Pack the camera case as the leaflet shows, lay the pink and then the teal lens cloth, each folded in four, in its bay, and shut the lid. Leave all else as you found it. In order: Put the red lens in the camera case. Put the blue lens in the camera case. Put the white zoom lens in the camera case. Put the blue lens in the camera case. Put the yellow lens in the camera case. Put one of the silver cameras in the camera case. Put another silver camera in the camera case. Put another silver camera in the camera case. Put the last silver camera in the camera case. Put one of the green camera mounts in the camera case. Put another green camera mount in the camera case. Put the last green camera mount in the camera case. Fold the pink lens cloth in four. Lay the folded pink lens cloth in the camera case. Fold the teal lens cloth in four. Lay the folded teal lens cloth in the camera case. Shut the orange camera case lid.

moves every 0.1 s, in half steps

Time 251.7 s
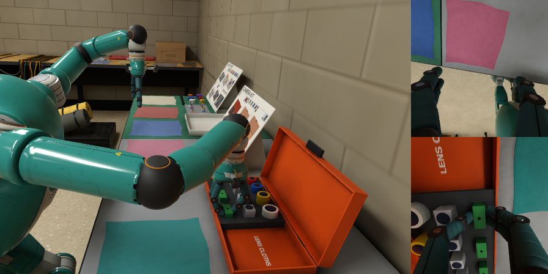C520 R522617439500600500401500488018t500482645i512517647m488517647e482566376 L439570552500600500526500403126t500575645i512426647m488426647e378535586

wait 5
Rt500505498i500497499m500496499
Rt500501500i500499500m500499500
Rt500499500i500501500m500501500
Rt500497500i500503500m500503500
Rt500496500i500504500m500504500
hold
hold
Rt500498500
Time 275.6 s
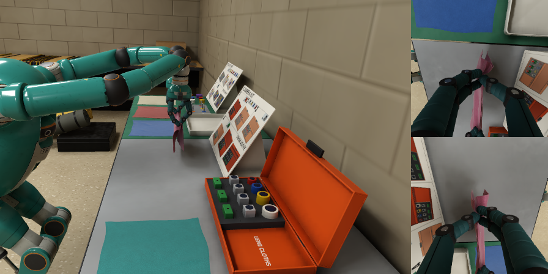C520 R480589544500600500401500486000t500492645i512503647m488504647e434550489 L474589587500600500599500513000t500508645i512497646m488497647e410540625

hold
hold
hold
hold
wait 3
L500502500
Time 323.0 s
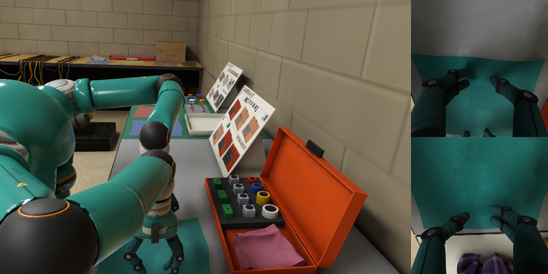C520 R480622385500600500599500513036t500473645i512526647m488526646e464551313 L473622429500600500599500513036t500527645i512474646m488474646e474550502

hold
R500500500
hold
R500502500 L500502500
R500504500 L500504500
R500506500 L500506500
R500506500 L500506500
R500506500 L500506500
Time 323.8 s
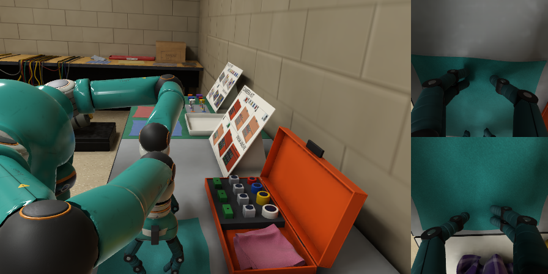C520 R480623385500600500599500513036t500473645i512526647m488526646e464552313 L473623429500600500599500513036t500527645i512474646m488474646e474550502

R500506500 L500506500
R500504500 L500508500
R500504500 L500508500
R500506500 L500506500
R500508500
Rm500500501
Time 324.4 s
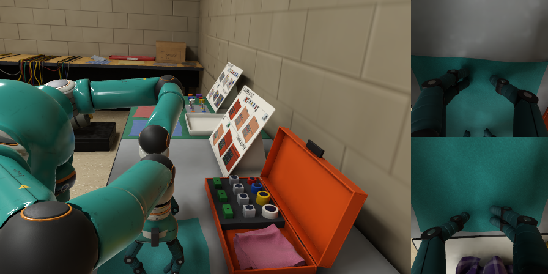C520 R480624386501600500599499513035t500473645i512525646m488526646e464553314 L473624429500600500599500513036t500527645i512474646m488474646e474551502

L500508500
Rt500499501i500501501 Li500499501
Lm500499501
hold
Rm500501501 Lt500500501
Rt500504500i500497501m500497501 Lt500497501i500503501m500503501
R498506499t500505500i500496500m500496500 L500506500t500495500i500504500m500505500
Rt500505500i500495500m500495500 Lt500495500i500505500
R498506499t500505500i500495500m500495500 L500506500t500494500i500505500m500506500
Rt500505500i500495500m500495500 Lt500495500i500505500m500505500
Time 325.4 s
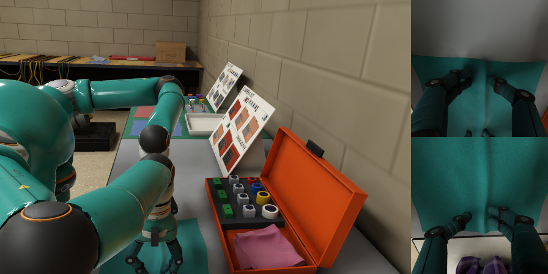C520 R480624386500600500599500513026t500478646i512521646m488521646e464553314 L473624429500600500599500513026t500522646i512479646m488479647e474551502

Rt500505500i500496500m500496500 Lt500495500i500505500m500505500
Rt500505500i500496500m500496500 Lt500495500i500505500m500505500
Rt500505500i500496500m500496500 Lt500495500i500505500m500505500
Rt500505500i500496500m500496500 Lt500495500i500504500m500505500
Rt500505500i500496500m500496500 Lt500495500i500504500m500505500
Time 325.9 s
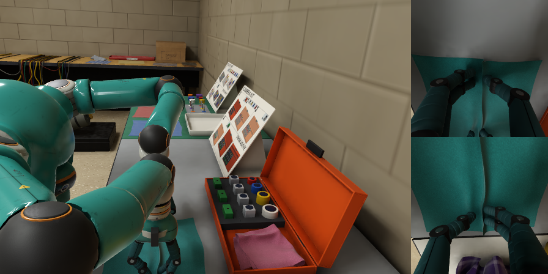C520 R480624386500600500599500513012t500486645i512515646m488515646e464553314 L473624429500600499599500513012t500515645i512486646m488486647e474551502

Rt500504500i500496500m500496500 L499508502t500496500i500504500m500505500
Rt500504500i500496500m500496500 Lt500496500i500504500m500505500
Rt500504501i500496501m500496501 Lt500496500i500504500m500505500
Rt500504501i500496501m500496501 L502506501t500496500i500504500m500505500
R500506500t500504500i500496500m500496500 Lt500496500i500504500m500505500
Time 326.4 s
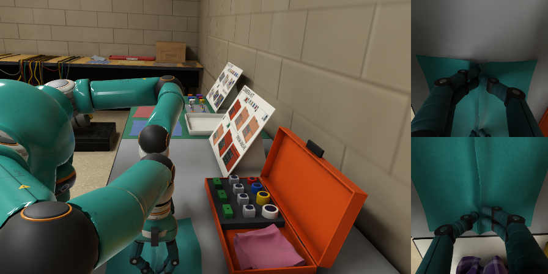C520 R480624386500600500599500513002t500491646i512510647m488510647e464552314 L473624429500600499599500513001t500509645i512491646m488492647e474551502

Rt500501500i500494500m500494500 Lt500495500i500504500m500505500
Ri500494499m500494499 Lt500499500i500504500m500506500
R501506498i500494499 Li500505500m500506499
Ri500499499m500493499 Lt500500499i500505500m500502499
R498506499t500501499 L499506502i500505500
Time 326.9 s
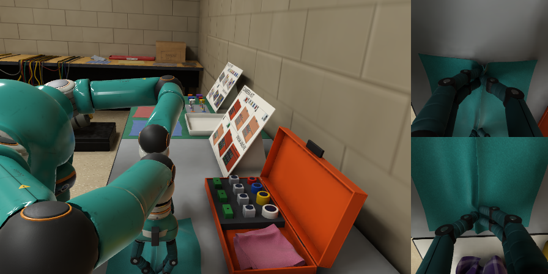C520 R480623386500600500599500513000t500491646i512508647m488506647e464552314 L473624429500600499599500513000t500510646i512495647m488495647e474551502

Rt500502499i500498499m500496499 L501506503t500495498i500503499m500504498
Rt500510496i500491497m500494497 Lt500487494i500508496m500511495
Rt500518492i500485494m500489494 Lt500480490i500513493m500516493
Rt500523487i500481491m500484491 Lt500478488i500515492m500518491
L499506502
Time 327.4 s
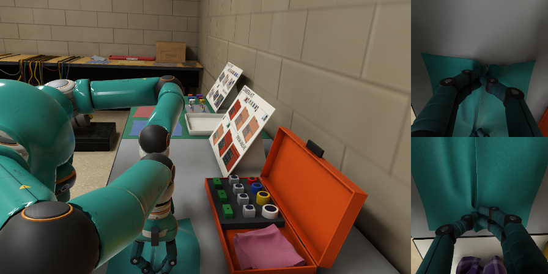C520 R480624386500600500599500513000t500492646i512507647m488504647e464553314 L473624429500600499599500513000t500508645i512497646m488497647e474551502

Rt500521488
L499508502
hold
hold
R501506498 L501506503
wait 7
L499508502
hold
hold
L501506503
hold
hold
hold
L499504504
R500500500 L500500504
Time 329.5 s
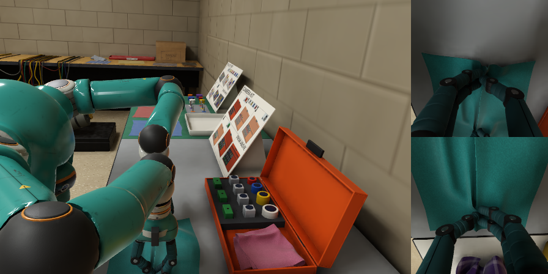C520 R480623386500600500599500513000t500493645i512506647m488503646e464553314 L473624429500600499599500513000t500508645i512497646m488497647e474551502

R500494500 L501494503
R500488500 L501488503
R499484502 L499484504
R499482502t500519489 L499482504
R499482502 L499480502
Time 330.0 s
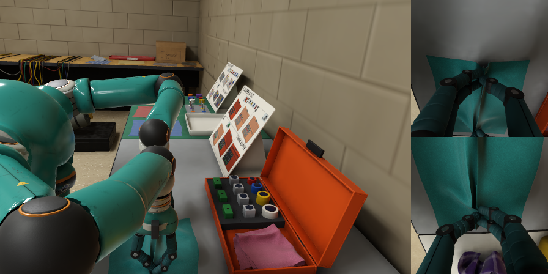C520 R480620386500600500599500513000t500494645i512506647m488502645e464551314 L473620430500600499599500513000t500508645i512497646m488497646e473549503

R499482502 L499480502
R499482502 L499482502
R501482503 L499484502
R501486503 L501488503
R499492502 L502492501
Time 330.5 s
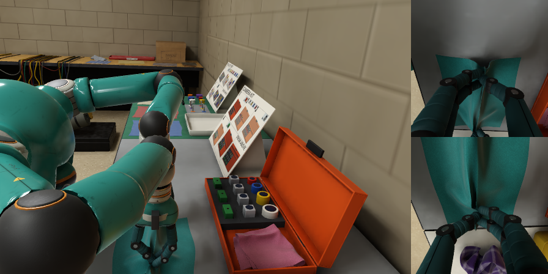C520 R479615387500600500599500513000t500494645i512506647m488502645e464549314 L473615430500600500599500513000t500508645i512497646m488497646e473547504

hold
hold
Lm500511494
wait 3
R500498500 L499498502
R499496502 L497496503
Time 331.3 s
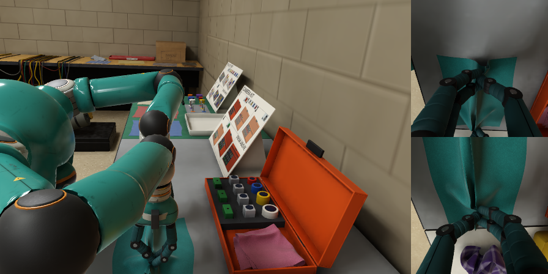C520 R479615387500600500599500513000t500494645i512506647m488502645e464549314 L473615430500600500599500513000t500504643i512497646m488504643e473546504

R498492506 L496492505
R495488507 L496488505
R493482508 L495482507
R492478510 L492478510
R491476511 L491474511
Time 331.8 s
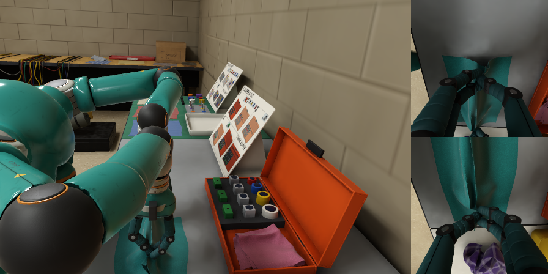C520 R478611389500600500599500513000t500494645i512506647m488502645e465548315 L472611432500600500599500513000t500504643i512497646m488504643e472544506

R490472513 L490472513
R490472515 L490472515
R490472515 L490472515502500501500
R488472513 L488472514
R488474514 L488474514
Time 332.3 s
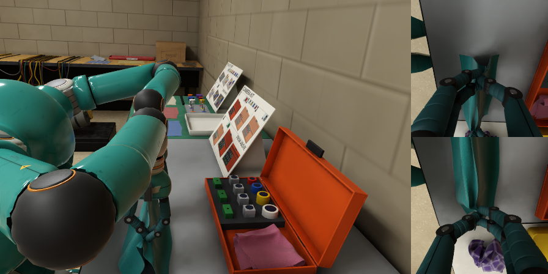C520 R475603393500600500599500513000t500494645i512506647m488502645e467545318 L469603436500600500599500513000t500504643i512497646m488504643e470539510

R487476516 L485476516
R484476517 L485476516
R482478519 L484478517
R484480519 L484480519
R482484519e511484520 L481482520
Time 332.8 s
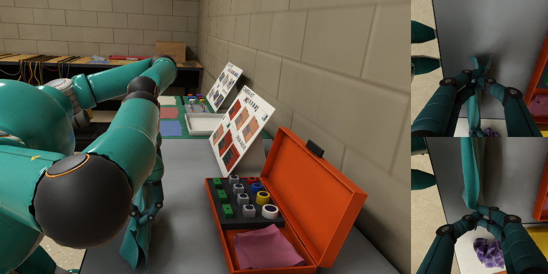C520 R471597398500600500599500513000t500494645i512506647m488502645e471543323 L464597441500600500599500513000t500504643i512497646m488504643e467535515

R481484520 L481484520e486480518
R478484522 L478486522e485480520
R478486522 L478486522e487488521
R481488520 L481488520e489494522
R484490517 L483490517
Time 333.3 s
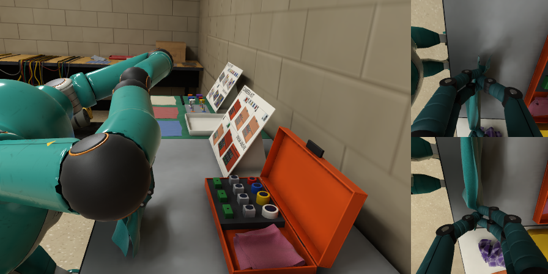C520 R465593403500600500599500513000t500494645i512506647m488502645e475539329 L459593446500600500599500513000t500504643i512497646m488504643e464532521

R486492514 L486492514
R487494510 L489492511
R493496508 L493494508
R496496505 L496498505
hold
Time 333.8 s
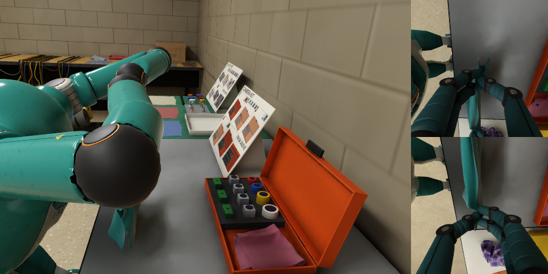C520 R462591406500600500599500513000t500494645i512506647m488502645e477538333 L456591449500600500599500513000t500504643i512497646m488504643e462531523

hold
hold
hold
hold
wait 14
R502502501
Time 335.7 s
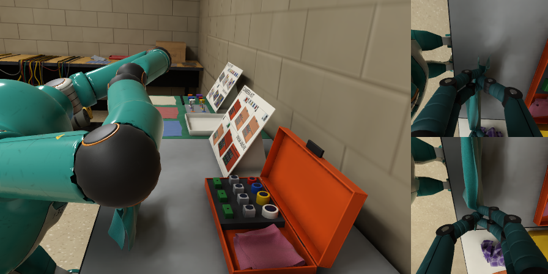C520 R462591406500600500599500513000t500494645i512506647m488502645e477538333 L456591449500600500599500513000t500504643i512497646m488504643e462531523

R502504501 L502504501
R503508499 L502508501
R503510499 L502510501
R504512500 L504512500
R506514502 L506514500
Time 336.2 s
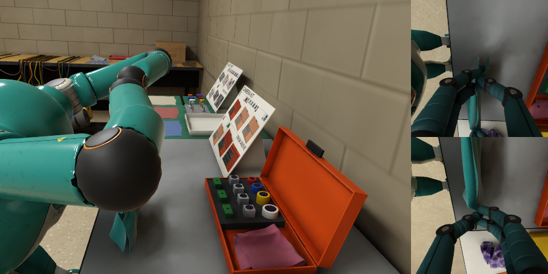C520 R463593406500600500599500513000t500494645i512506647m488502645e477539333 L457593449500600500599500513000t500504643i512497646m488504643e463532523

R506518500 L508518501
R508522501 L508522501
R513522501 L513522501
R516522502499500502500 L516522502499500502500
R520522504500500506500 L521522502499500508500
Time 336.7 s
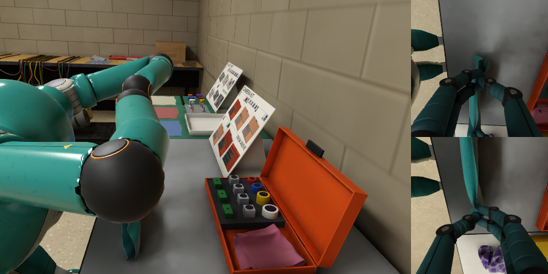C520 R466599406499600500599501513000t500494645i512506647m488502645e478543333 L460599450499600500599501513000t500504643i512497646m488504643e464536524

R522520504498500510500 L525520503498500510500
R525520503498498510500 L525518503498500510500
R527518502498498510500 L526518504498500510500
R527518502498500510500 L526518504498500510500
R526518504500500511500 L527518502500500511500
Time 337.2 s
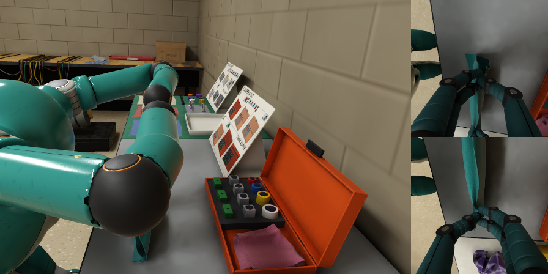C520 R473604407489599498598511513000t500494645i512506647m488502645e480548334 L467604450489599498599511513000t500504643i512497646m488504643e465542525

R526518504500500511500 L527518502500500511500
R526516504498500510500 L526516504498500510500
R525516503498500510500 L525516503497500512500
R525518503498500510500 L525518503497500512500
R525518503498500510500 L525518503498500510500
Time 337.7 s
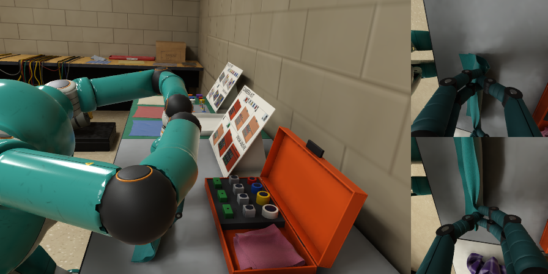C520 R480609408478598497597522513000t500494645i512506647m488502645e482553336 L473609451477597497597523512000t500504643i512497646m488504643e467548525

R525516503498500510500 L525516503498500510500
R525516503498500510500 L525516502500500511500
R525516503499500513500 L523518503500500511500
R523516503499500513500 L523516503498500510500
R523516503498500510500 L523516503498500510500
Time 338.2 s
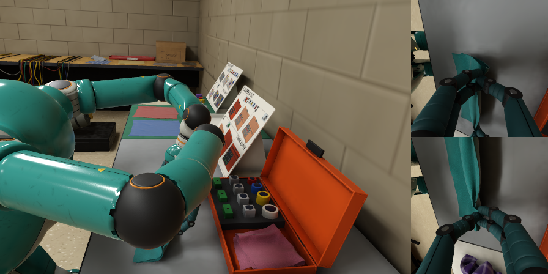C520 R486613409467594496594533513000t500494645i512506647m488502645e484557340 L480614452467594496594533512000t500504643i512497646m488504643e468553522

R523516503498500510500 L523516503498500510500
R523516503498500510500 L523516503498500510500
R520516504498500510500 L523516503500500511500
R520516504498500510500 L520516504500500511500
R518514503499500508500 L518514503499498508500t500484491
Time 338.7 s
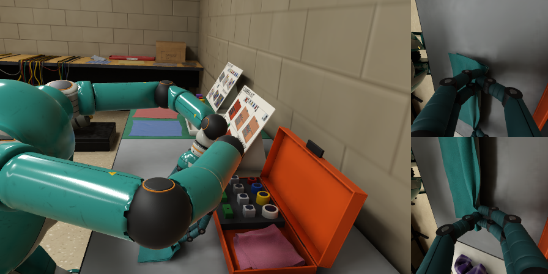C520 R492618410458590494590543512000t500494645i512506647m488502645e486561345 L486618453457590495590543512000t500504643i512497646m488504643e470558518

R516512502499500508500 L516512502499500508500
R514510502500500506500 L514510502500500506500
R513510501500500504500 L513510501498500506500
R508508501499500504500 L508508501499500504500
R507506503499500504500 L506506500500500504500
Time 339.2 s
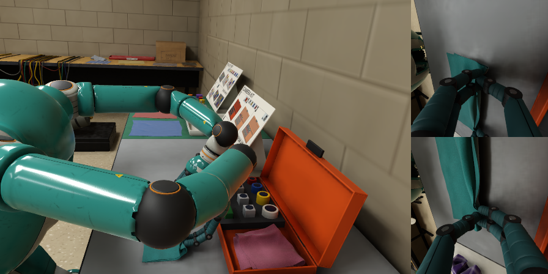C520 R496621410452588493587548512000t500494644i512506647m488502645e487564349 L489621453452587494587549511000t500504643i512497646m488504644e471561515

R506504502 L506504500
R504502500499500502500 L504502500
L502500501500500500500
hold
L500500500
hold
Ri500484492 Lm500509495
Rt500511493i500490494m500494496 Lt500491495i500508495m500502498
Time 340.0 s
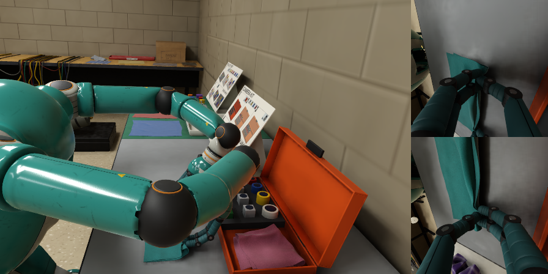C520 R496621411451587493586550511000t500494644i512506647m488502645e488564350 L490621454451587494586550511000t500504643i512497646m488504644e472562514

R500498500t500497499i500503499m500506500e500492500 L500498500t500505500i500495499m500488502
R500496500t500488501i500511500m500515501 L500496500t500514502i500487500m500486502
R500494500t500486502i500512501m500516502 L500494500t500517503i500485501m500481503
Rt500488502i500511501m500513502 L500494500t500515503m500484503
R500498500t500495501i500505501m500506501 Lt500506501i500494501
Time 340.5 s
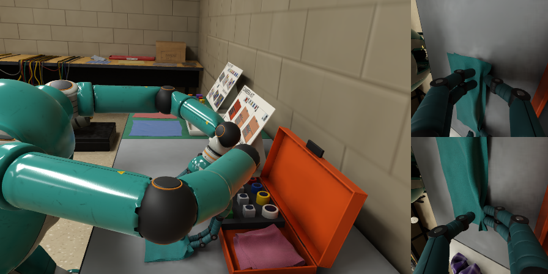C520 R496620411451587493586550511014t500484645i512515647m488515646e488563350 L490620454451587494586550511012t500516645i512485646m488489646e472561514

R500498500i500502500m500502500 Lt500501500i500499500
hold
Lm500499500
hold
R502500501t500496500i500504500m500504500 Lt500504500i500496500m500496500
R502496501t500490500i500510500m500510500 L500496500t500508500i500492500m500492500
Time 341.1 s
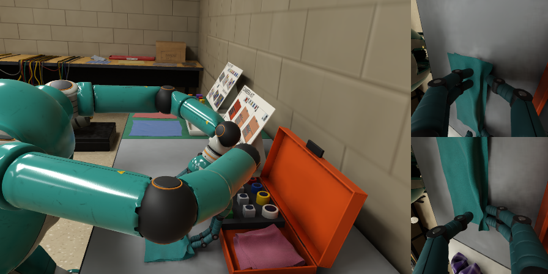C520 R497620411451587493586550511024t500479646i512520647m488520647e488563350 L490620454451587494586550511024t500521646i512480647m488481647e472561514

R504490501i500509500m500509500 L502494501
R506484500 L504490500
R508480501 L506488500
R510474502 L506484500
R512468503502500501500 L508480501
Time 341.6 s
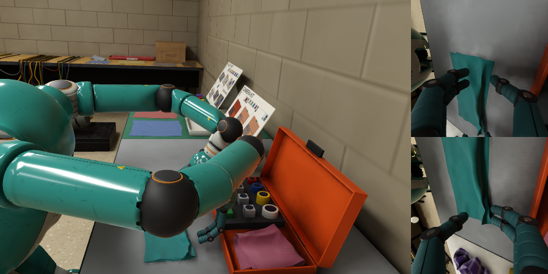C520 R498615411451587493586549511040t500471646i512528647m488528647e488561351 L491617454451587494586550511036t500527646i512474647m488474647e472560513

R510468502502498501500 L508476501
R507470503501496498500 L507474503
R502476505502490494500 L505472509
R495484507506482491500 L503472514
R490490509508478490500 L494474521500500496500
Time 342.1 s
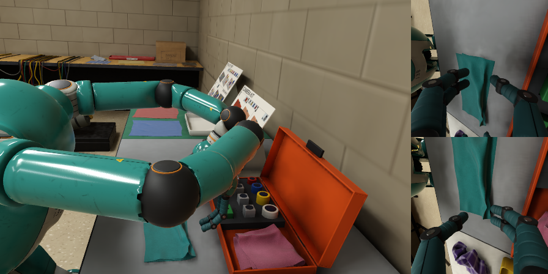C520 R499608412456589492587545522040t500471646i512528647m488528647e488558352 L493609456451587494586549511036t500527646i512474647m488474647e471556514

R487492510508476490500 L484478528501500492500
R487492512509476489500 L480480535502500490500e482476545
R487492512509476489500e499486497 L476482538501500492500e476474549
R485492509509476489500 L474484539501500492500
R485492509509476489500 L474484539501500492500
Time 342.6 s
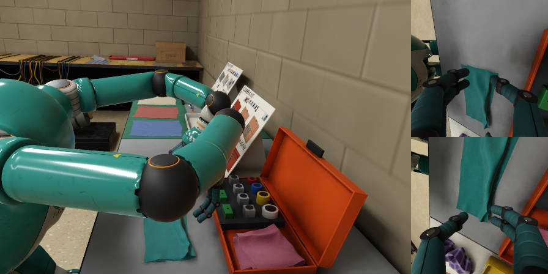C520 R496606415468594490583533545040t500471646i512528647m488528647e488555351 L487604466459591495590541512036t500527646i512474647m488474647e466550527

R487494510509476489500 L474486539501500492500
R487492510509476489500 L474484539501500492500
R485492509506476490500 L474484539501500492500
R485492509507474488500 L474484539502500490500
R487492512509474489500 L474486539502500490500
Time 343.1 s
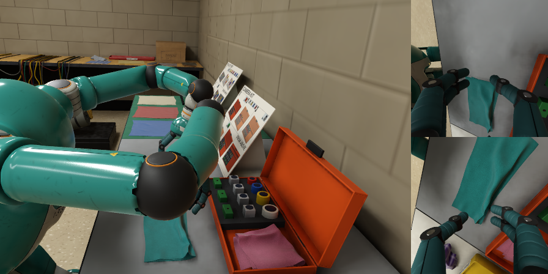C520 R492604418482598491572519567040t500471646i512528647m488528647e488553350 L480600477468595496594532512036t500527646i512474647m488474647e457546539

R487492510508476490500 L474484539501500492500
R486492507508476490500 L474484539501500492500
R485492509509476489500 L474486539501500492500
R485494509509476489500 L474484539501500492500
R487494510509476489500 L475484540501500492500
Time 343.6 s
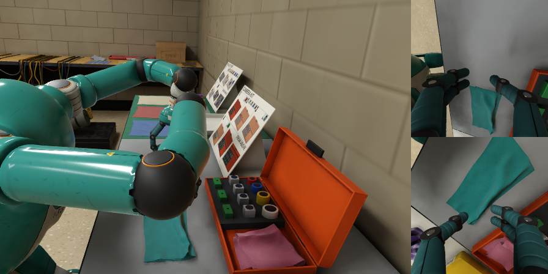C520 R489602421493600496558507581040t500471646i512528647m488528647e487552349 L473596487476597496596525513036t500527646i512474647m488474647e445542550

R487494510508476490500 L475484540501500492500
R487496510507474492500 L474486539501500492500
R487502510504474495500e500494504 L473486541501502492500
R487506512501474498500 L473486541503502493500
R488506514500472500500 L474484539503500493500
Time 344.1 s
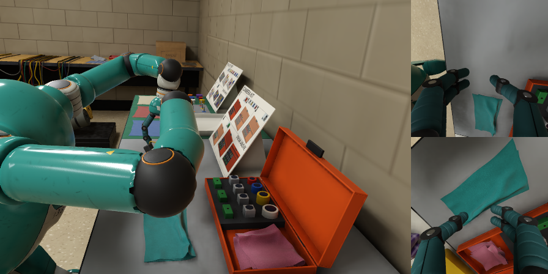C520 R485602424500600500534500594040t500471646i512528647m488528647e487552349 L465592499485599498598515512036t500527646i512474647m488474647e431540559

R488508513502470501500 L474484537501500492500
R488508513502472501500 L474484539501500492500
R488508513500472500500 L474484539502500490500
R490508513500474500500 L477486536501500492500
R491508511500476500500 L478488532500500494500
